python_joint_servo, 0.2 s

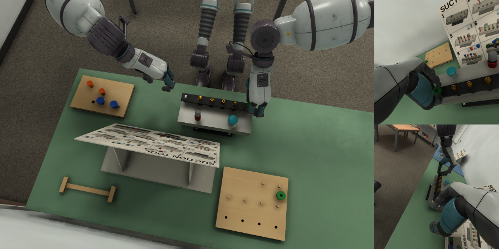R joints 141 66 -96 119 118 -61 -31, 610 -184 956, 0 0 -100, 17 99 0, 40, tips 22 28 153, 34 89 154, 9 88 155. L joints -18 132 60 135 68 -80 105, 624 156 922, 0 1 -100, -95 -30 0, 20, tips 21 -36 153, 33 -76 154, 9 -77 154. Torso joints 277. Base. Camera 1052 36 1772, -35 -10 -93, -19 98 -3
right.servo_j([2.467, 1.149, -1.670, 2.079, 2.053, -1.073, -0.542])
right.gripper.move(0.040)
right.move_thumb(0.022, 0.028, 0.153)
right.move_index(0.034, 0.089, 0.154)
right.move_middle(0.009, 0.088, 0.155)
left.servo_j([-0.318, 2.303, 1.040, 2.356, 1.182, -1.396, 1.834])
left.gripper.move(0.020)
left.move_thumb(0.021, -0.036, 0.153)
left.move_index(0.033, -0.076, 0.154)
left.move_middle(0.009, -0.077, 0.154)
torso.move(0.277)
base.move(0.000, 0.000, 0.000)

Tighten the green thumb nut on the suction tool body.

right.move_index(0.033, 0.089, 0.154)
left.servo_j([-0.319, 2.225, 1.036, 2.367, 1.145, -1.256, 1.599])
left.gripper.move(0.005)
left.move_thumb(0.022, -0.049, 0.150)
left.move_index(0.032, -0.070, 0.152)
left.move_middle(0.008, -0.069, 0.151)
